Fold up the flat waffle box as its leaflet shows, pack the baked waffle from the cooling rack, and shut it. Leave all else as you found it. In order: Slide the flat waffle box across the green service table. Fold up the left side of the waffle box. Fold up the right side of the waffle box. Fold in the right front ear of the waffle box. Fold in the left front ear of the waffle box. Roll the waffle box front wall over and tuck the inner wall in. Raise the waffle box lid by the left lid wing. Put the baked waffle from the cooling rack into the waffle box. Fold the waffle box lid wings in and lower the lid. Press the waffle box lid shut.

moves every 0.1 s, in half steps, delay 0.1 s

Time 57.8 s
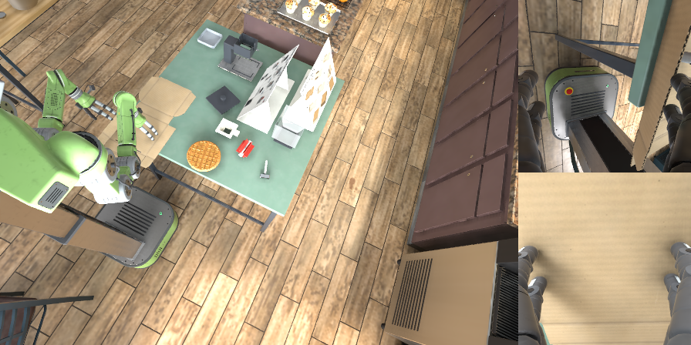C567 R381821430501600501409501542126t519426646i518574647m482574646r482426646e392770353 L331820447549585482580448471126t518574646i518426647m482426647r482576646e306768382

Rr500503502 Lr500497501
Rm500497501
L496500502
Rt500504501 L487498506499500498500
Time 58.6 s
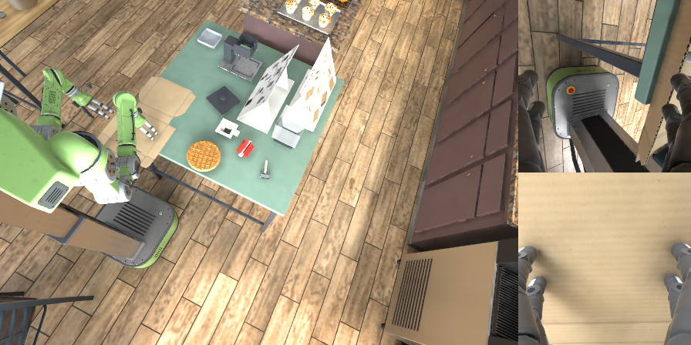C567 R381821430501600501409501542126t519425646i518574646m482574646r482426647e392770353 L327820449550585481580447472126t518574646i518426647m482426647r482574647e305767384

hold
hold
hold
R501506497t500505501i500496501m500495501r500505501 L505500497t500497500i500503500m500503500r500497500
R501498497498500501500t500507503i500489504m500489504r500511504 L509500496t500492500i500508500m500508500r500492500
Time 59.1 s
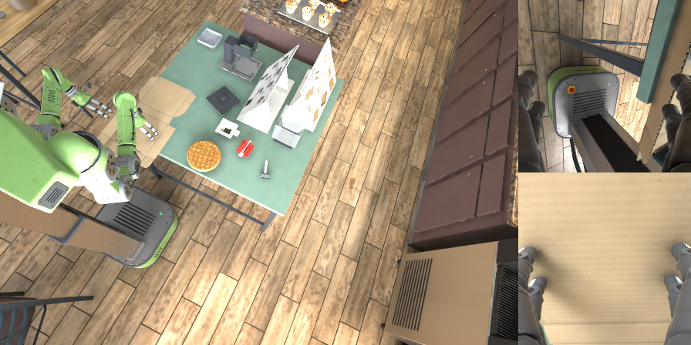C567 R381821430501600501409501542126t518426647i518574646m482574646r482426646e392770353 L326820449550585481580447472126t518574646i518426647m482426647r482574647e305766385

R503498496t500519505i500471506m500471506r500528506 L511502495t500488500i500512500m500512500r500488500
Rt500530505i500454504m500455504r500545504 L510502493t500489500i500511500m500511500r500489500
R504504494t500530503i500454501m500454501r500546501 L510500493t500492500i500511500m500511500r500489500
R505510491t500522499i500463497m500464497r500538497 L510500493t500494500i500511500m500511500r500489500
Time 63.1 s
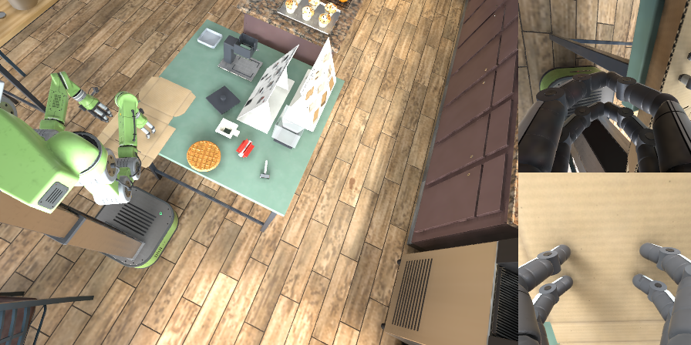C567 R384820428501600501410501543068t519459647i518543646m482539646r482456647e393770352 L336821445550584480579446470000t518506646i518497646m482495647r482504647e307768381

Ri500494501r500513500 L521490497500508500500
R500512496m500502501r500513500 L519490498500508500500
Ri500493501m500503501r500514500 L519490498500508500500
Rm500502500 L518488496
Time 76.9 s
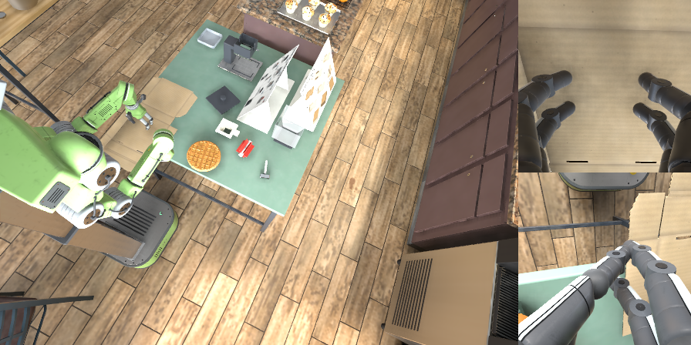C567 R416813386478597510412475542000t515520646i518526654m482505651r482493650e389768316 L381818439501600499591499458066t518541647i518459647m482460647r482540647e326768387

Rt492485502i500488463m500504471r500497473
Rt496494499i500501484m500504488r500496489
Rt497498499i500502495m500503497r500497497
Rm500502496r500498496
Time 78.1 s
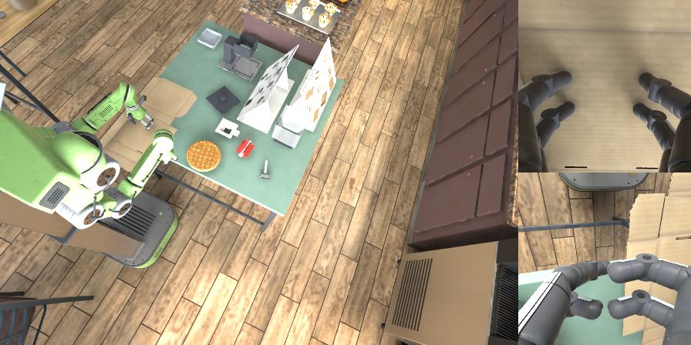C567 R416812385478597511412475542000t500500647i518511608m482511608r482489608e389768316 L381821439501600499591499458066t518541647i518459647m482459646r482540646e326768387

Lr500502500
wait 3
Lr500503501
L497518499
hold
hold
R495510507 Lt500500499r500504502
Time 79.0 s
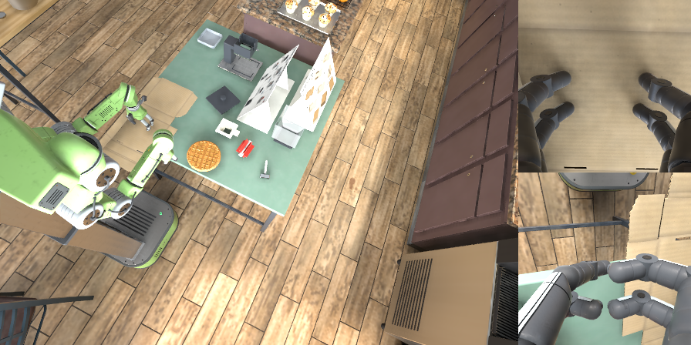C567 R416812385478597511412475542000t500500647i518511608m482511608r482489608e389768316 L381821439501600500591499458067t518541647i518459646m482459646r482540646e326769387

R490518511 Li500501501m500500501
R491522513
R491522513 Lm500501501
R491524513 Lr500505501
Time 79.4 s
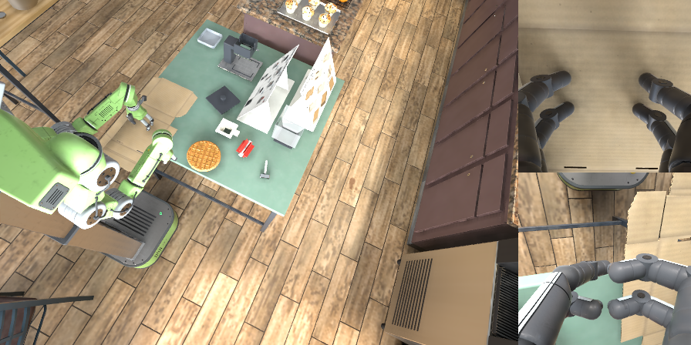C567 R414816387478597510412475541000t500500647i518511608m482511608r482489608e390769316 L381821439501600499591499458067t518541646i518459646m482459646r482540647e326769387

R491524513 Lt500500501m500501501
R492524511 L497518499r500506501
R492522511503500501500
R491522509 Li500501501
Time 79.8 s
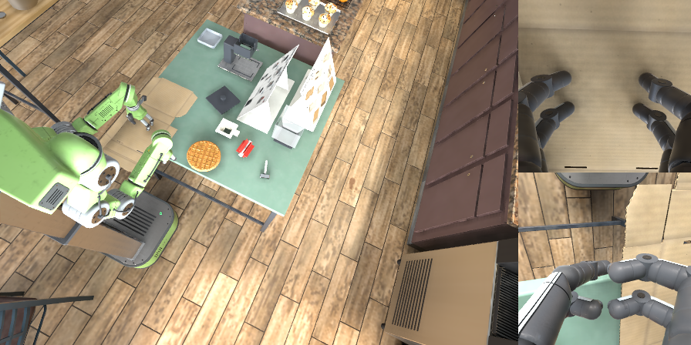C567 R412821389478597510412475541000t500500647i518511608m482511608r482489608e391772316 L381821439501600499591499458066t518541647i518459646m482459646r482540647e326768387

R493522508 Lr500506501
R492522506
R492520506 Lm500500501
R490516507 Lr500507501
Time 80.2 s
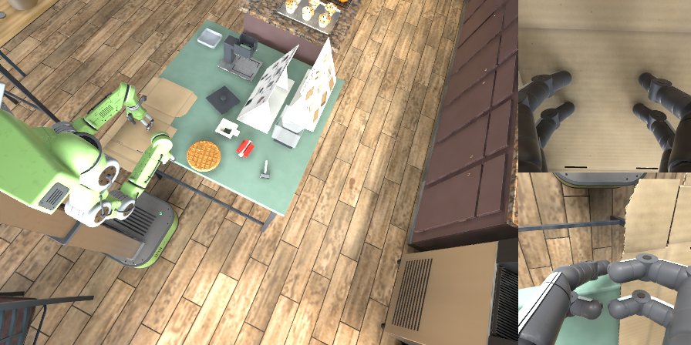C567 R410827391477597511412475541000t500500647i518511608m482511608r482489608e391774315 L381821439501600499591499458066t518541647i518459647m482459647r482540647e326768387

R488512508
R484512508
R481510507r500500502 L497518499
R481500507
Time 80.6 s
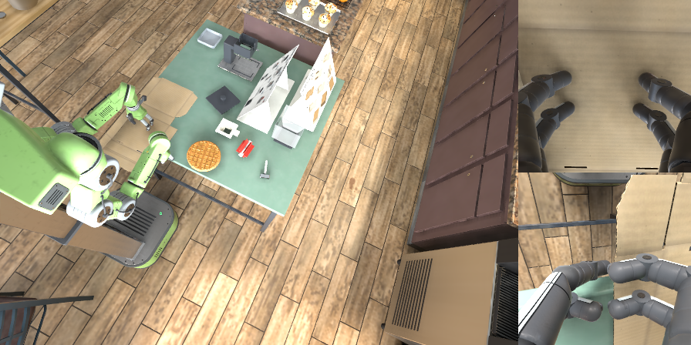C567 R408827392479597512412476541000t500500647i518511608m482511608r482489606e391774315 L381821439501600500591499458066t518541647i518459647m482459647r482540647e326768387

R485490505 Lr500508501
R493482503r500500503
R499476503r500500501
R499474503
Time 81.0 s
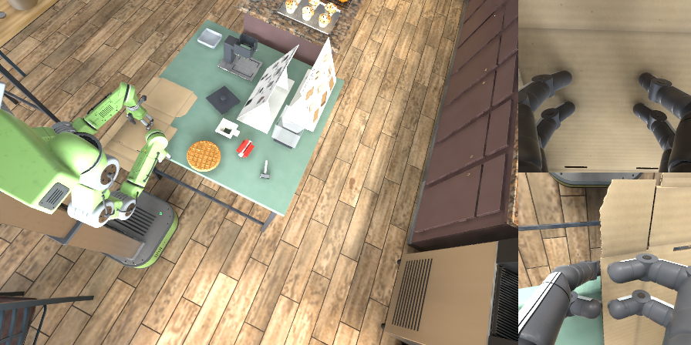C567 R405824393478597512412475541000t500498648i518511608m482511608r482489609e392774315 L381821439501600499591499458066t518541647i518459647m482460647r482540647e326768387

R499476503t500502499r500500499 Lm500499501
R499476507
R496476511t500505498
R497476517t500506497
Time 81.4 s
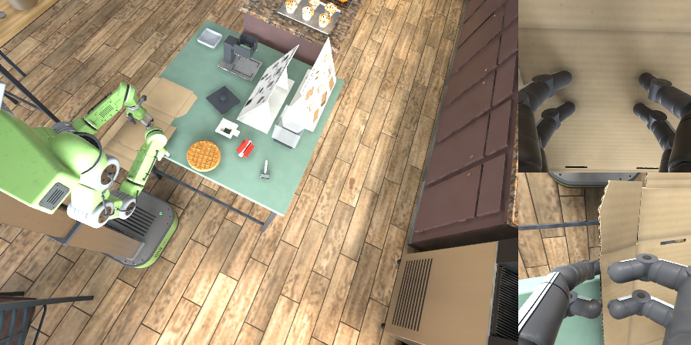C567 R405819394477597512413475541000t501495649i518511608m482511608r482489608e392773316 L381821439501600499591499459066t518541647i518460647m482460647r482541647e326768387

R499482521t499508496 Li500499500r500508500
R500486522t499509496 Lm500498500
R500486522
R500488522t499510495
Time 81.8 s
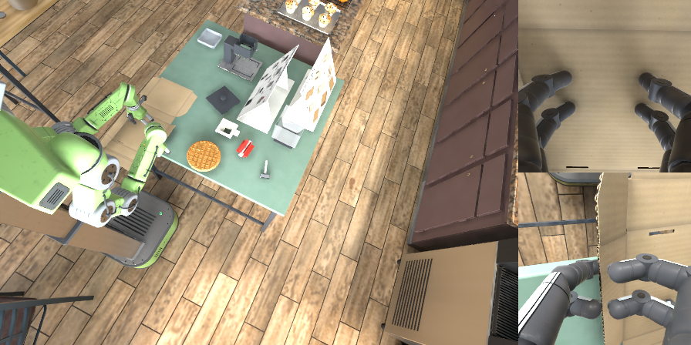C567 R405817397477597511413475541000t501496649i518511608m482511608r482489608e394772320 L381821439501600499591499459066t518541647i518459646m482460646r482542646e326768387

R500488522t499511495 Lm500498501
R498488523t499511494 Lr500506501
R498488523t499511494
R497488526t499511494 Lm500497501
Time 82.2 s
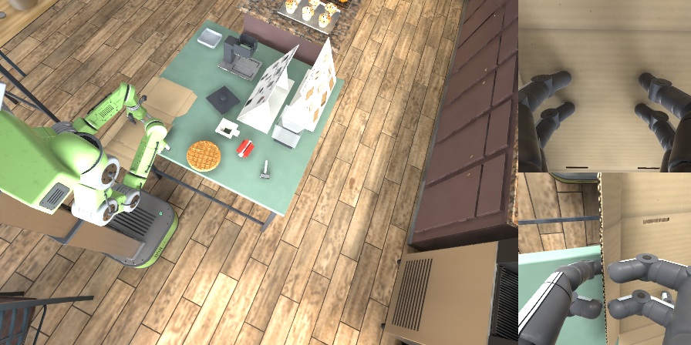C567 R405815401477597511413475541000t501497648i518511608m482511608r482489608e395772324 L381821439501600500591499459066t518541647i518459646m482460646r482542646e326768387

R497490526t499512494 Lr500505501
R497492526t499514493
R496492524t499509495
R496494515t499510494 Lr500505501
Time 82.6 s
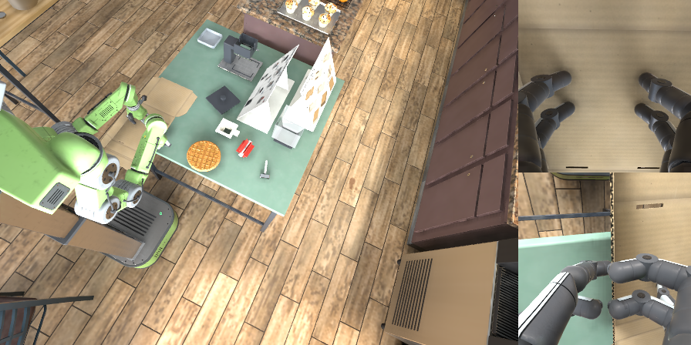C567 R405814406477597511412475541000t500504644i518511608m482511608r482489608e397772328 L381821439501600499591499459066t518541647i518459646m482459646r482542646e326768387

Rt499503498
Rt499501499
Rt499501500 Lm500497501r500504501
R495498504t499496502
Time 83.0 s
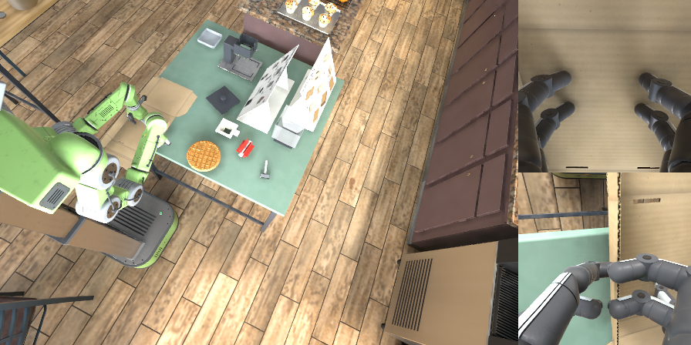C567 R405813407477597511412475541000t500505643i518511608m482511608r482489608e397772329 L381821439501600499591499459066t518541647i518459646m482459646r482542646e326768387

R488500508t499494502
R481500511t499494502
R477502513t499495501
R479504512t499498501 Lm500497501r500504501
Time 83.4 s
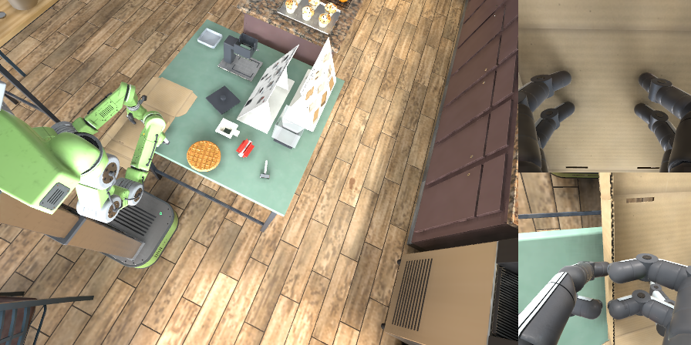C567 R403813408477597512412475541000t500499645i518511608m482511608r482489608e397772329 L381821439501600499591499459066t518541647i518459646m482459646r482542647e326768387

R478506510t500497501
R477508509t500497501 Lr500503501
R480510509
R482512509t500497501 Lm500496501
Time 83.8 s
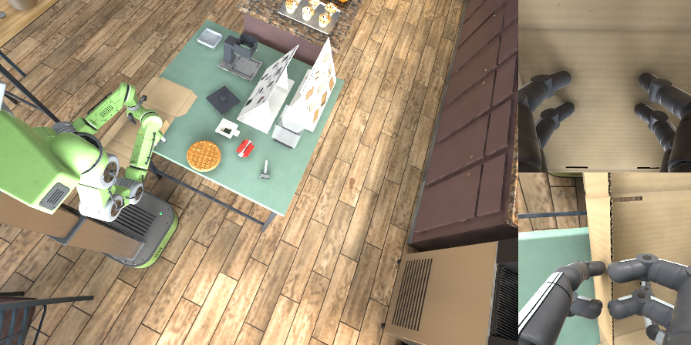C567 R399814410478597512412475541004t499491648i518511608m482511608r482489608e397773330 L381821439501600499591499459067t518541647i518459646m482459646r482542647e326768387

R485510505
R490508503
Rt500503499
Lr500503501
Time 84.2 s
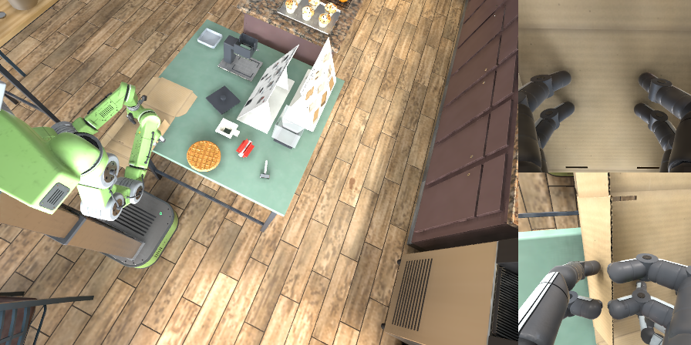C567 R398814411478597512412475541007t499488648i518511608m482511608r482489608e397773331 L381821439501600499591499459067t518541647i518459646m482459646r482541647e326768387

Rt500504499 Li500501501
Rt501505499
Rt501506499
Rt501506499
Lr500503501
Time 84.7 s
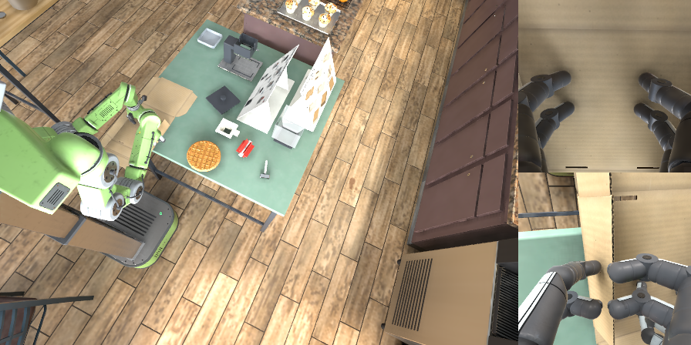C567 R398814411478597512412475541006t500490648i518511608m482511608r482489608e397773331 L381821439501600500591499459067t518541647i518458647m482459647r482541647e326768387

Rt501502499
Rt501504499
R493506499t501505498 Lm500497501
R486508502t501507498
R477510507498498501500t501509498
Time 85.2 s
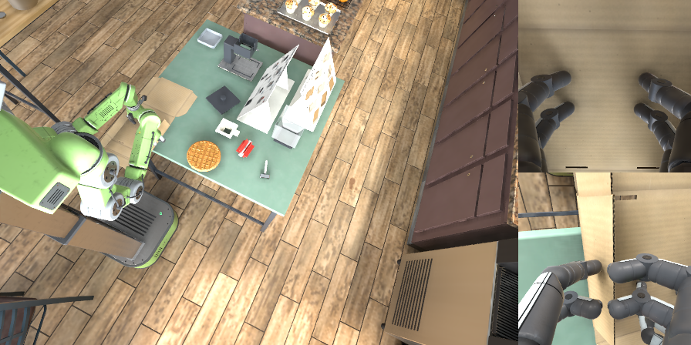C567 R398814411478597512412475541006t500490648i518511608m482511608r482489608e397773331 L381821439501600500591499459067t518541647i518458647m482459647r482541647e326768387

R473512508t501510498 Li500502500r500502501
R473512508t501512497
R481512507t501515496
R487512504t501517495
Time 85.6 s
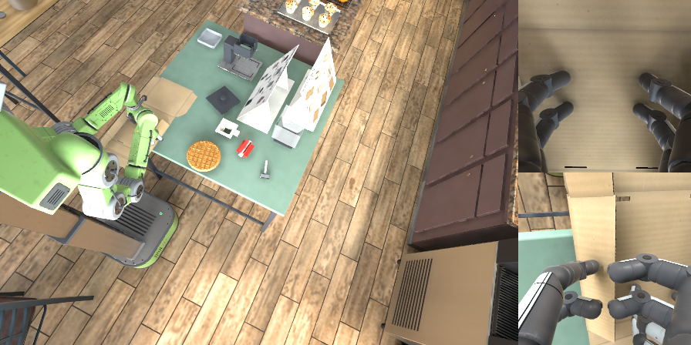C567 R394815412479597511412476541008t500487650i518511608m482511608r482489608e397773332 L381821439501600500591499458067t518541647i518458647m482457647r482539647e326768387

Rt501518495 Lm500501501r500506501
Rt502519494 Lm500502501r500507500
Rt502520493 Lm500503501r500509501
Rt502521492 L496520495i500503500m500504501r500509501
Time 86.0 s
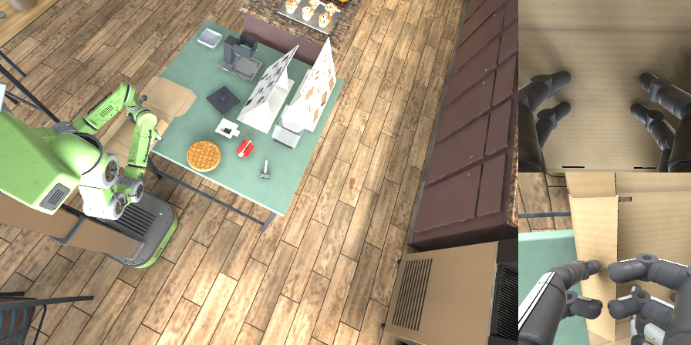C567 R394815412479597511412476541005t499490650i518511608m482511608r482489608e397773332 L381821439500600500591500458067t518541647i518458647m482454647r482537646e326768387

Rt502522491 Lm500506501r500510501
Rt502523490 Lm500507500
Rt502524490 Lm500508500r500511501
Rt502525489 Li500501500m500509500r500512501
Rt502525489 Lm500510500
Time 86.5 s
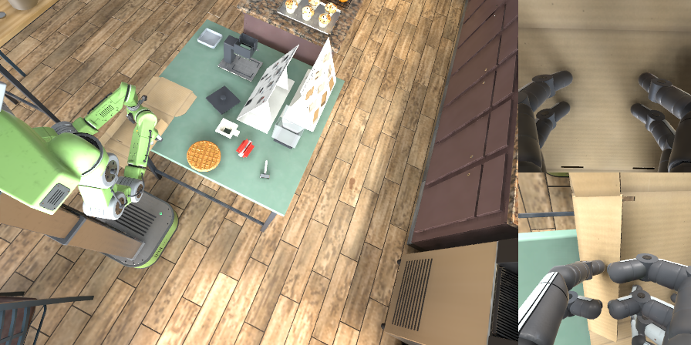C567 R394815412479597511412476541000t499496648i518511608m482511608r482489608e397773332 L381821439500600500591500458065t518541647i518460647m482454647r482538646e326768387

Rt503523489 Lm500511500r500513501
Rt503516491 Lm500511500r500513500
R491510500t502509494 Li500499500m500512500r500514500
R501506497t502504497 Lm500512500
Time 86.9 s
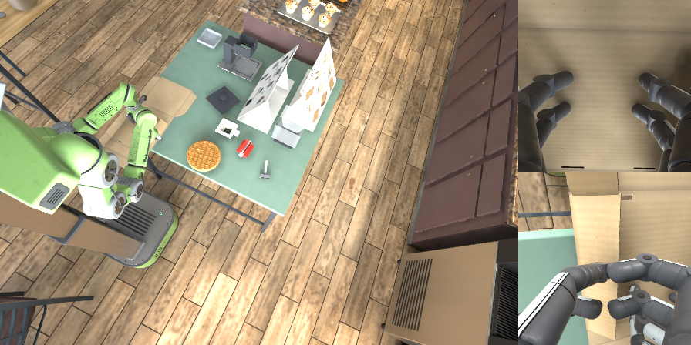C567 R394815413478597511412475541000t501514640i518511608m482511608r482489608e397774332 L381821440500600500591499458064t518541647i518461646m482455646r482539646e326768387

R516496492t500495503 Lm500512500
R523494487t499490507 Li500496501m500512500r500507501
R526496485t499488508 Lm500513500r500505501
R525500483t499485509 Li500495501r500504501
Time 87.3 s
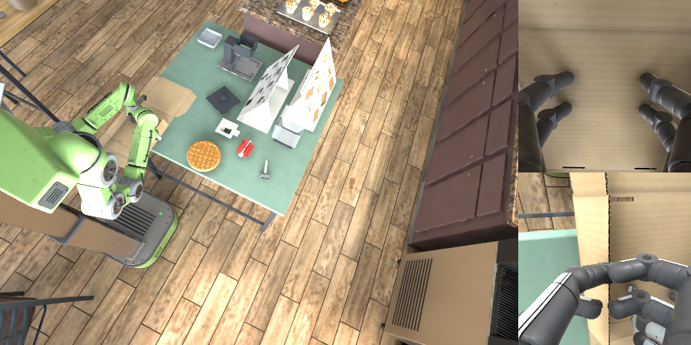C567 R395814412477597511412475540000t502520636i518511608m482511608r482489608e397773331 L381821440500600500591499458063t518542647i518462646m482456646r482546646e326768387

R527504483 Li500495501m500512500r500503501
R528508480t499482510 Li500494500m500509500r500503501
R526510476t499482509 Li500494501r500502502
R522510472t500485507 Lm500507501r500501502
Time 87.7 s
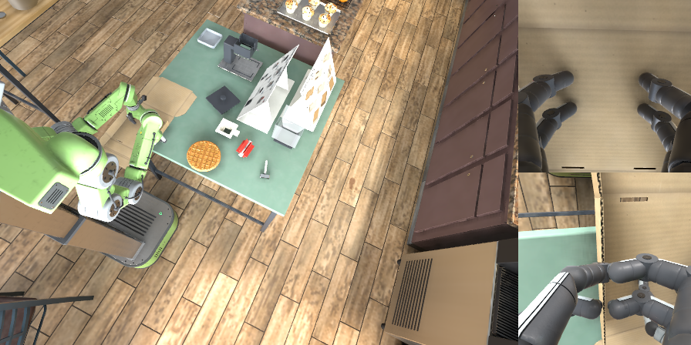C567 R401812409477597512412474540000t500511641i518511608m482511608r482489608e397772330 L381821440501600500591499458064t518541647i518461646m482462646r482545646e326768387

R519504466t500490504 Li500495501
R515502462 Lm500504501r500501501
R510502460 L496518495
R501504460 Lm500503500r500501500
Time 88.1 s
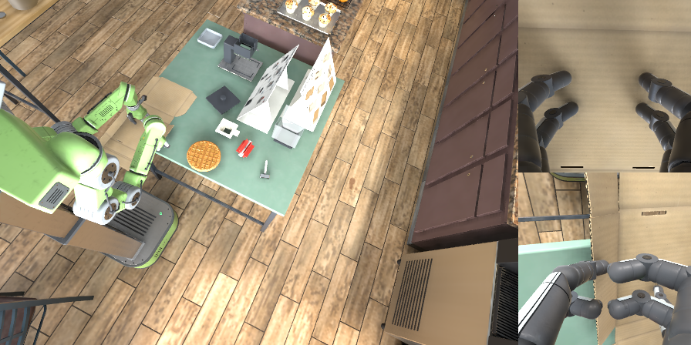C567 R405813401477597511412475541000t500497648i518511608m482511608r482489608e395772322 L381821439501600499591499458066t518541647i518459647m482463647r482543647e326768387

R491506458 Lm500502500r500500501
R484504457t500498500 Lm500501500r500499500
R481504456t500499500 Lm500500501
R481504456 Lm500499500r500499500
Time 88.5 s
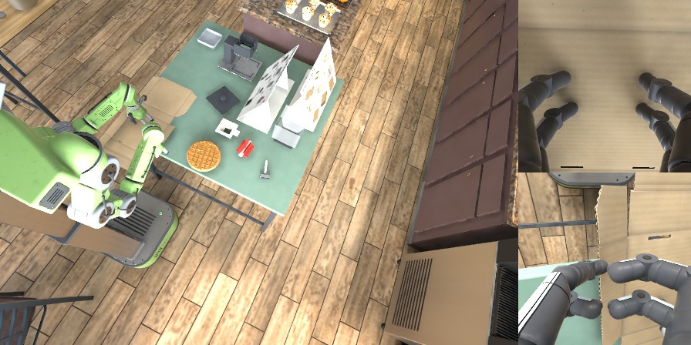C567 R403814393477597511412475541000t500496648i518511608m482511608r482489608e392771315 L381821439501600499591499458067t518541647i518458647m482463646r482543647e326768387

R479504457t501501500 Lr500498500
R478508458t501503499 Lm500498501
R477506460t500504499 L494518496498500501500m500498501
R485504474t500503499 L494520496m500497501r500498501
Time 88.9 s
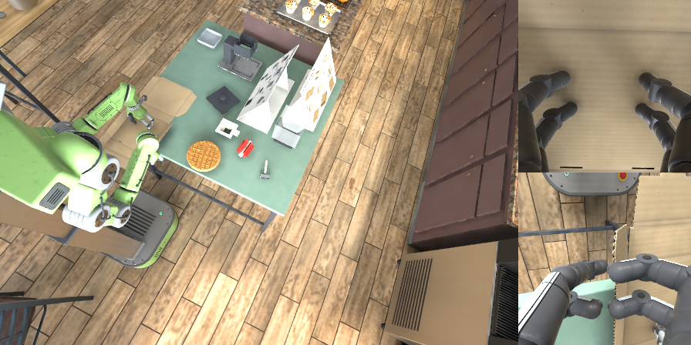C567 R399815383478597511412475541000t500497648i518511608m482511608r482489608e389770305 L381821439501600500591499458068t518541647i518458647m482462646r482543646e326769387

Li500498501r500497501
R498500501 Lm500496501
Lm500496501
Lm500495501r500497501
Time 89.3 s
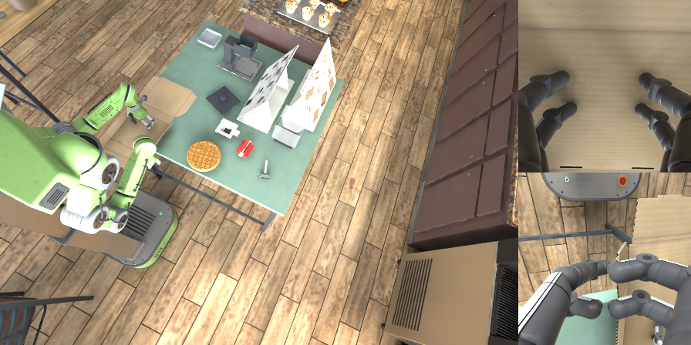C567 R397815380477597511412475541000t500500647i518511608m482511608r482489608e388770301 L382821439501600499591499458068t518541647i518457647m482462646r482542647e327768387

Li500499501
R499502503 Li500500501m500494501
Lr500496500
R499502503 Li500501500m500493500
hold
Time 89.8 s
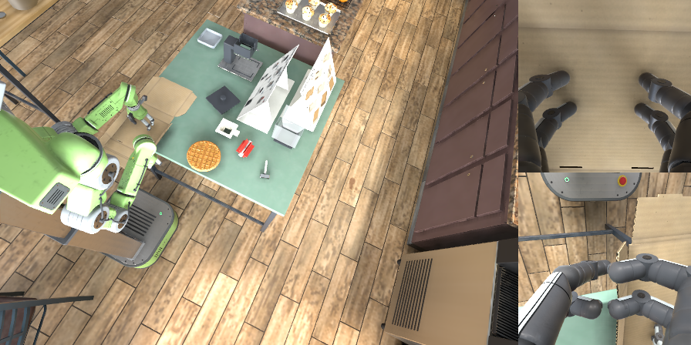C567 R397815380477597511412475541000t500500647i518511608m482511608r482489608e388770302 L382821439501600500591499458068t518541647i518457646m482461646r482542646e327768387

Lm500492500
Li500502501m500492501
R503500510 Lr500496501
R514498524 Li500503501
R522498536500502500500 Lr500495501
R525498539
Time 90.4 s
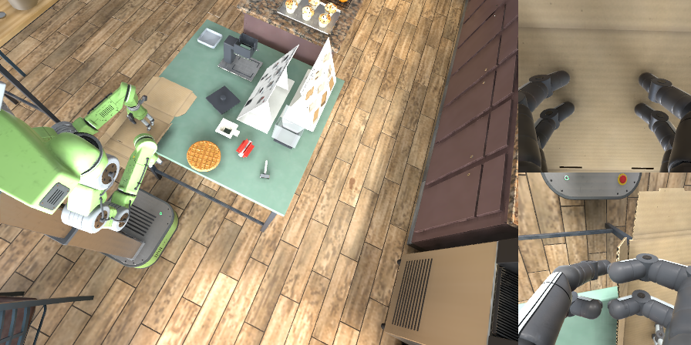C567 R398815382477597511412475541000t500500647i518511608m482511608r482489608e388770304 L382821439501600500591499458068t518541647i518457647m482459646r482542646e327768387

R526498541 Li500504501
R523498540e513500540 Li500504501
R521498539 Li500504500
R516498539 Li500505500r500494500
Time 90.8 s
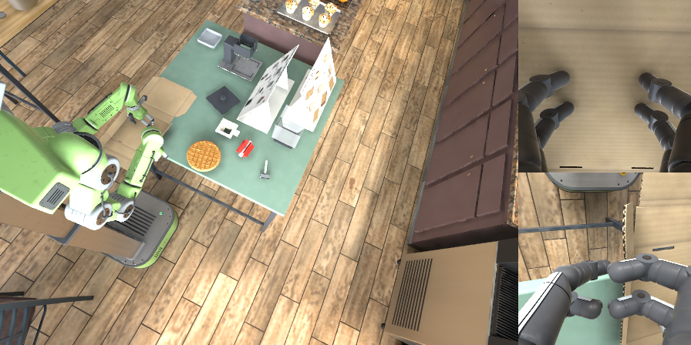C567 R404815391477597511413475541000t500500647i518511608m482511608r482489608e392771316 L382821439501600500591499458068t518541647i518457647m482458647r482542647e326768387

R514500538
R512500539
R511498537 Lm500496501
R511498537 Li500506500r500493500
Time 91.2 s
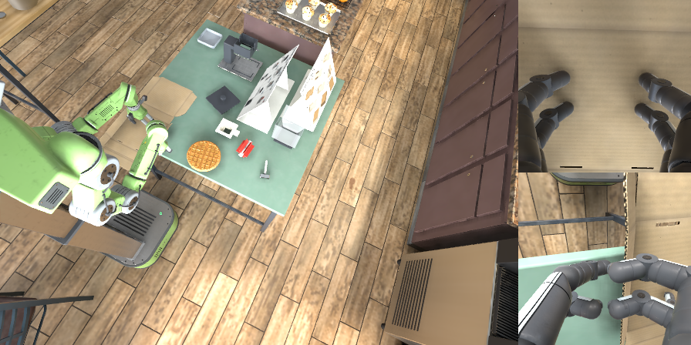C567 R407815398477597511413475541000t500500647i518511608m482511608r482489608e394772322 L382821439501600499591499458068t518541647i518458647m482458647r482542647e327768387

R504498536
R491496533
R482494527 Li500506500
R474492519 Lm500497501
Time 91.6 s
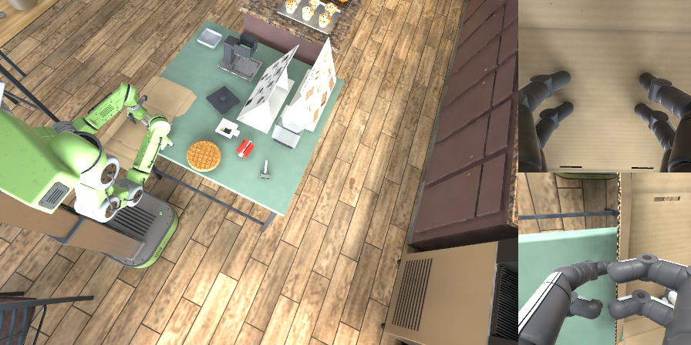C567 R408814406477597511413475541000t500500647i518511608m482511608r482489608e397772329 L382821439500600499591499458067t518541647i518458647m482458647r482542646e327768387

R471494514 Lr500493500
R471496514
R469500515 Lr500492500
R471504514t500501499
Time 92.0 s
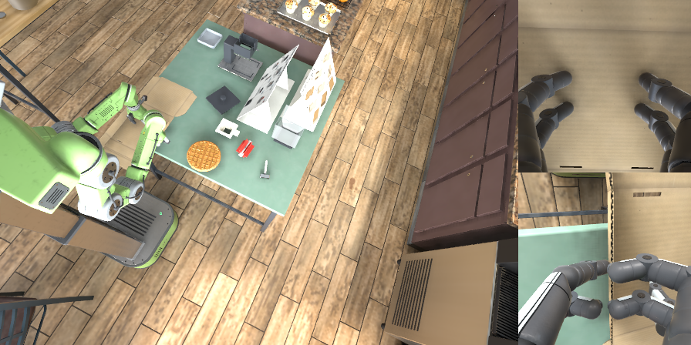C567 R403813409478597511412475541000t500499647i518511608m482511608r482489608e397772331 L382821439500600499591499458066t518541647i518459646m482458647r482542646e327768387

R473508513t500502499 Lm500498501
R475510512
R480510509t500502499
Li500504500
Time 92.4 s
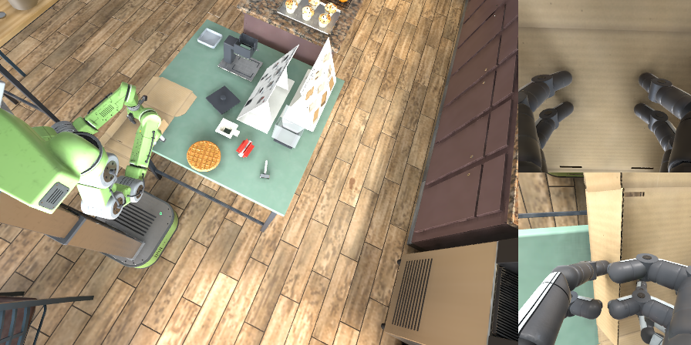C567 R397814412478597511412475541000t500499647i518511608m482511608r482489608e397773332 L382821439500600499591499458066t518541647i518460646m482458647r482541646e327768387

R495504503t500503499 Lm500499501
Lr500492501
Rt500504499
hold
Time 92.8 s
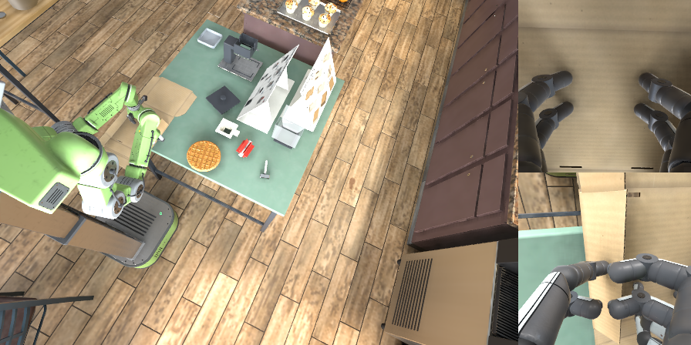C567 R396815412478597511412475541000t500498647i518511608m482511608r482489608e397773332 L382821439500600499591499458065t518541647i518460646m482458647r482541647e327768387

Li500502501m500500501
Rt501504498 Li500501500
Rt501505498
Lm500501501r500493500
Li500500501
Lm500502501
Li500499501
Rt501505498 Li500499500m500502500
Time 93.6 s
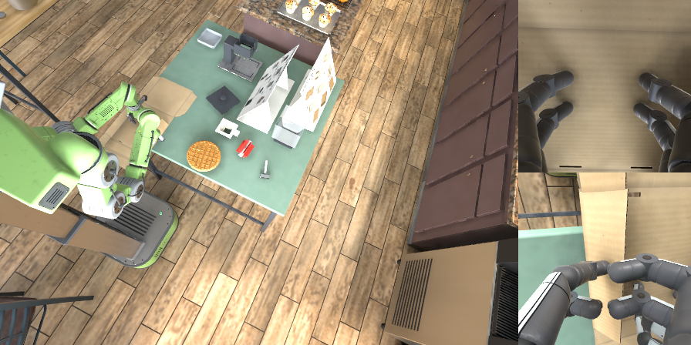C567 R397815412478597511412475541000t500499647i518511608m482511608r482489608e397773332 L382821439501600499591499458065t518541647i518461646m482457647r482541647e327768387

Li500498500m500503500
Rt501506498
hold
Li500497501r500494500
Lm500504501
Rt501506497
Li500496501m500505501
hold
Li500495500
Lm500506500
Rt500505498
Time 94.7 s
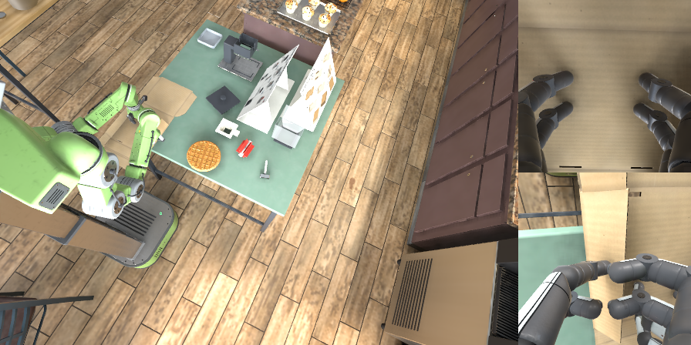C567 R397815412478597511412475541000t500500647i518511608m482511608r482489608e397773332 L382821439501600499591499458065t518541647i518460647m482457647r482541647e327768387

Li500496500
Lm500507501r500494500
Li500496501
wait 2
Lm500507500
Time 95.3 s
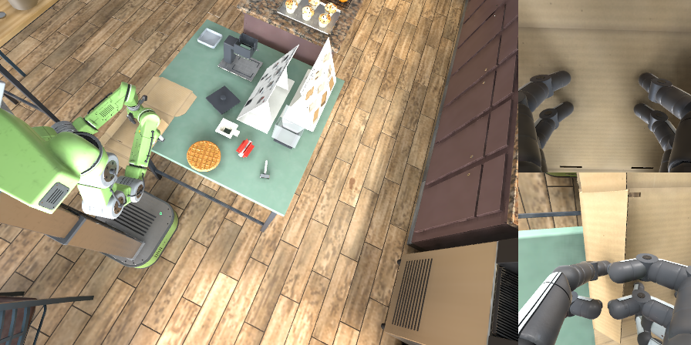C567 R396815412478597511412475541000t500500647i518511608m482511608r482489608e397773332 L382821439500600499591499458067t518541647i518458647m482458647r482541646e327768387

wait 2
Li500498501m500508500
hold
R502498499
R511494495
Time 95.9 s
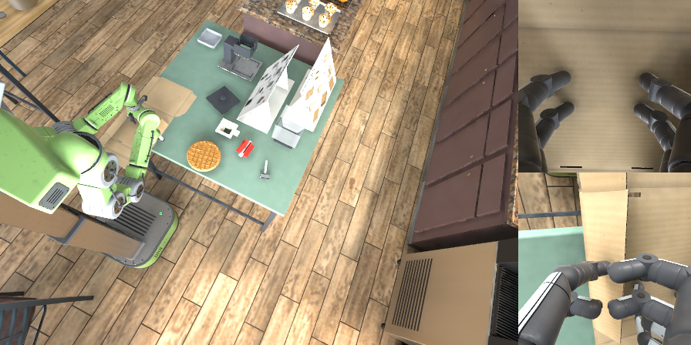C567 R396815412478597511412475541000t500501646i518511608m482511608r482489608e397773332 L382821439500600500591499458067t518541647i518458647m482459647r482541646e327768387

R520492491
R523492487t501503499
R524496484 Li500498500
R520498482t501500500
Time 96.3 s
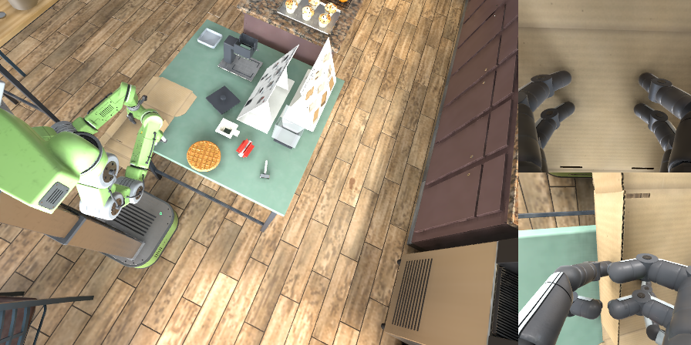C567 R401813410477597512412475541000t500503646i518511608m482511608r482489608e397773330 L381821439500600500591499458067t518541647i518459647m482459647r482541646e326768387

R517500476 Lr500493500
R516500473t500499500
R511502468t500497501
R506502462t499497501
